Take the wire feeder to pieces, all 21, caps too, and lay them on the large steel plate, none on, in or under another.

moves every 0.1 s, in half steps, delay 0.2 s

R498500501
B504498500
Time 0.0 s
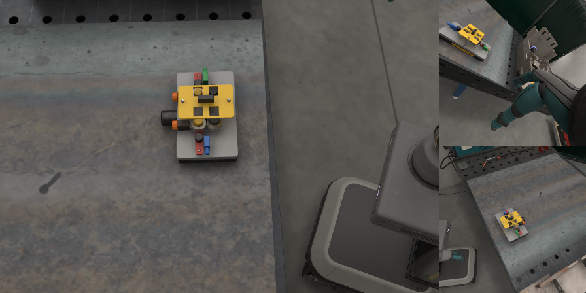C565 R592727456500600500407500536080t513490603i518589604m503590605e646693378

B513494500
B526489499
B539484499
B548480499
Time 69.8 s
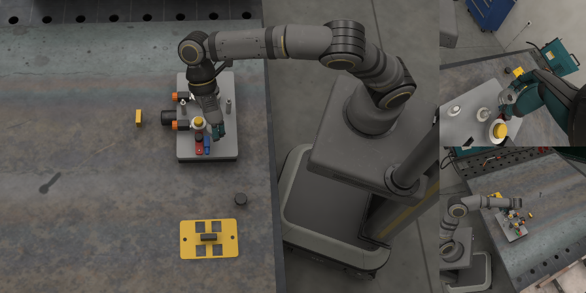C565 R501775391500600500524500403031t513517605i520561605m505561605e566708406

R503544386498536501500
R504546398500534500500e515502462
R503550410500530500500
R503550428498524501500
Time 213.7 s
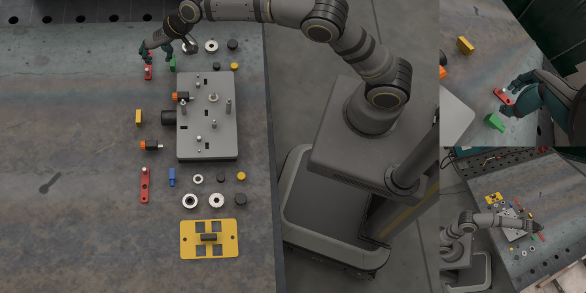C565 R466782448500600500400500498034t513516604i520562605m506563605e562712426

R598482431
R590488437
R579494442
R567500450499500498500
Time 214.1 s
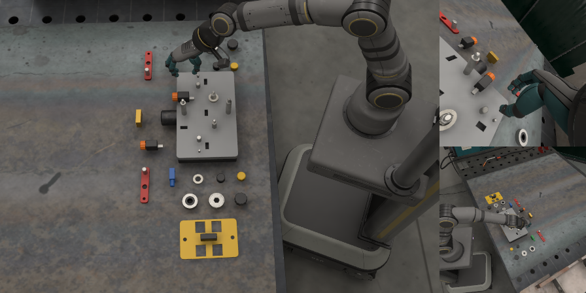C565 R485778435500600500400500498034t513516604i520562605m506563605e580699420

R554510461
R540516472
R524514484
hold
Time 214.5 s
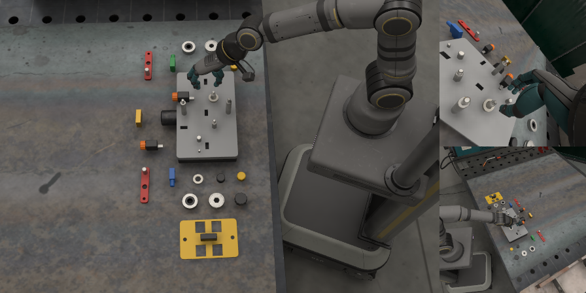C565 R498777425500600500400500498034t513516604i520562605m506563605e592695416

hold
hold
R498514501
R498528501
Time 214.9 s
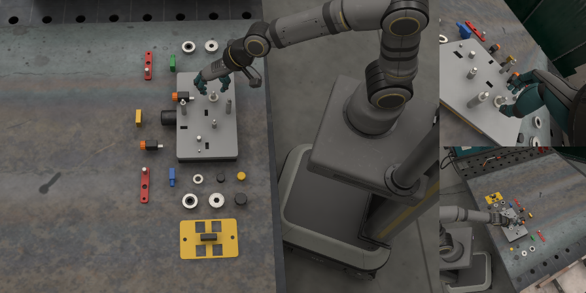C565 R501779423500600500400500498034t513516604i520562605m506563605e594694416

R498536501
R501536502
R500530500
R500524500
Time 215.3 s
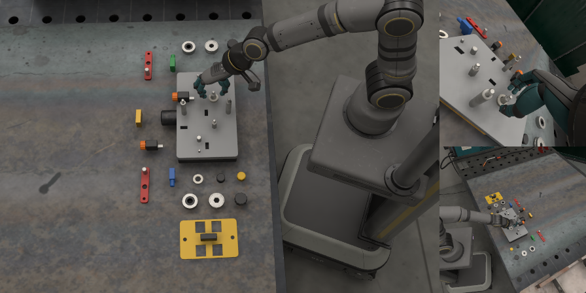C565 R500784423500600500400500498034t513516604i520562605m506563605e592695416

hold
hold
hold
hold
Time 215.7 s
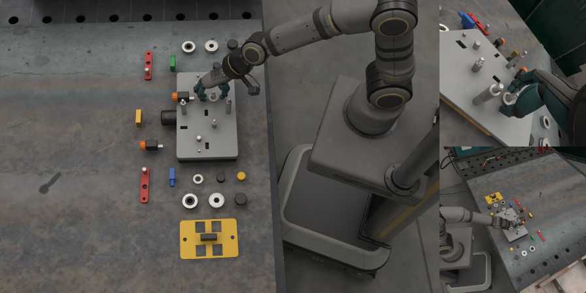C565 R500788423500600500400500498034t513516604i520562605m506563605e589695417

hold
Rt500505500i500496500m500496500
hold
Rt500505500i500496500m500496500
Rt500504500i500496500m500496500
Rt500504500i500496500m500496500
Rt500504500i500496500m500496500
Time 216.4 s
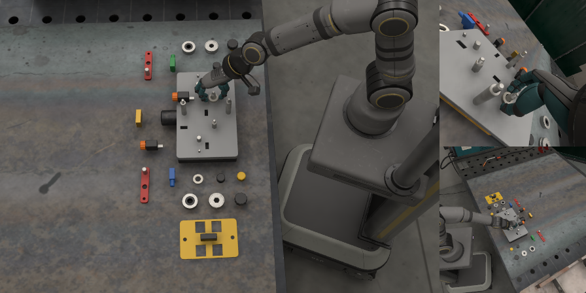C565 R501788423500600500400500498027t513519604i520559605m506559605e589695417

Rt500502500i500496500m500496500
Ri499500500m499500500
Rt500508498i499498499m500498499
Rt501514496i499495498m500495498
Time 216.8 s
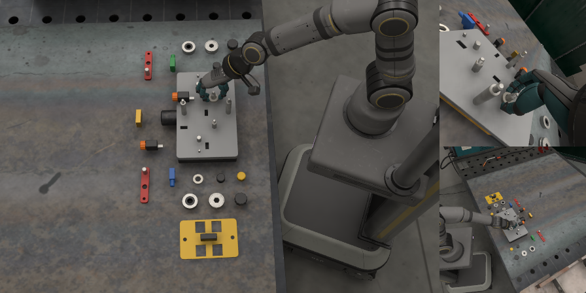C565 R501788423500600500400500498022t513521605i520555605m506555605e590695417

Rt501517495i499493498m500493497
hold
R499496503i499492498m499493497
R499486503
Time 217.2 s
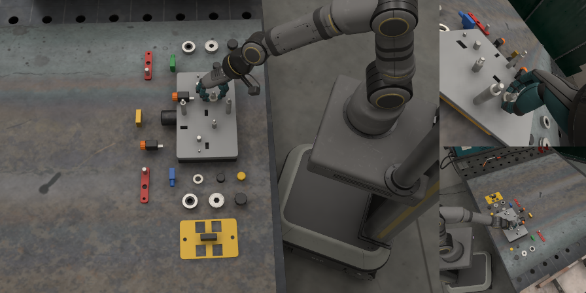C565 R501788423500600500400500498019t513523604i520555605m506555605e589695417

R499472503
R498462501t501513497i499494499m500494499
R498460501t501511497i500495499m500496499
R498458501t501512497m500495499
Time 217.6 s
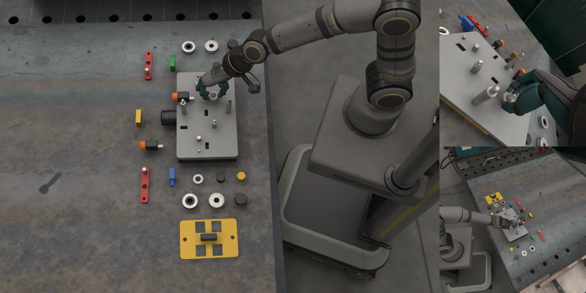C565 R501785423500600500400500498019t513523604i520555605m505555604e591695417

R497460512t501511497m500495498
R490462529
R479478554
R470502581
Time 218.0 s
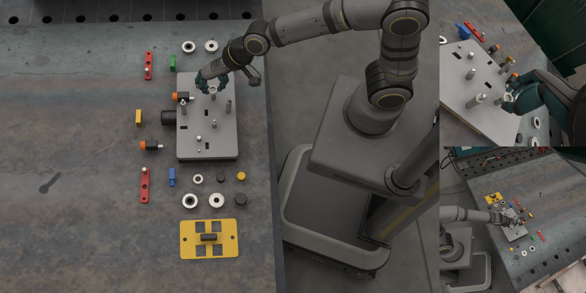C565 R500777424500600500400500498019t513523604i521555605m505555605e594694416

R464526597
R464544601
R466554592t501513497i498494498m500494498
R472558580t501515496i498493498m500493498
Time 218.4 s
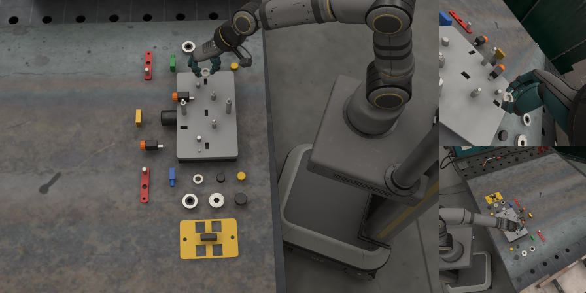C565 R495778438501600499400501498019t513523604i521555605m505555605e588696419

R477560562m500493497
R482560546
R488556530
R495548518
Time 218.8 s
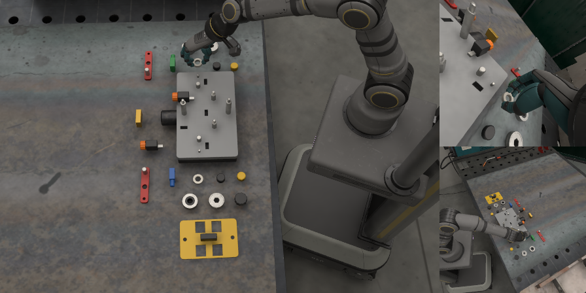C565 R490789452501600499400501498019t513523604i520555605m505555605e577701426

R499538507
R501530502
R500520500
hold
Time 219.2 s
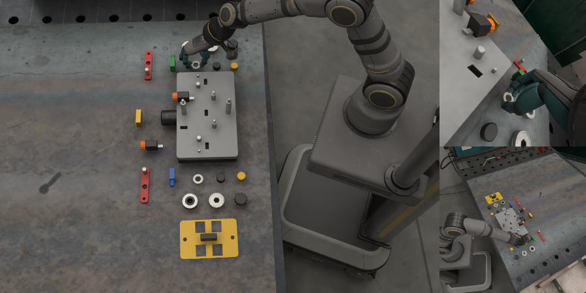C565 R489798455501600499400501498019t513523604i520555605m505555605e572705431

hold
hold
Rt500508498i500496499m500496499
R500504500t500501500i500500501m500499500
Rt500499500i500501500m500501500
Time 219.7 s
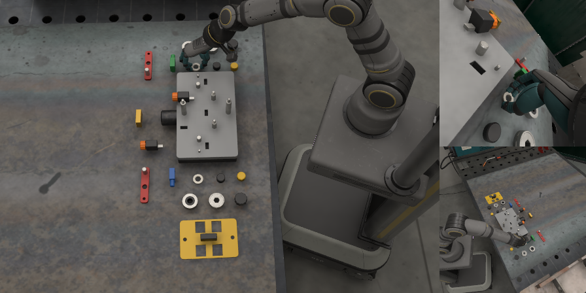C565 R488799455500600500400500498019t513523604i520554605m505555605e572706432

R501502502t500498500i500502500m500502500
Rt500498500i500503500m500503500
R501498502t500497500i500504500m500503500
R500484500t500491500i500511500m500509500
R498466496t500484500i500518500m500514500
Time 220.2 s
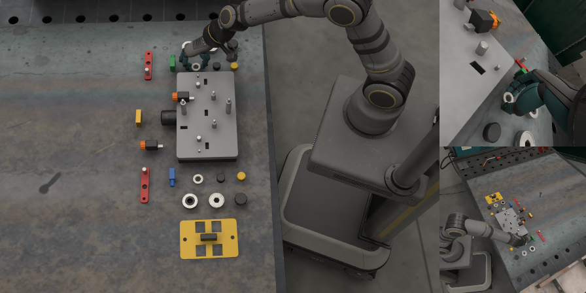C565 R488799455500600500400500498023t513521604i520556605m505557605e572706432

R494442483t500487500i500514500
R490428465t500492500i500507500
R481420438t500498500
R474422417
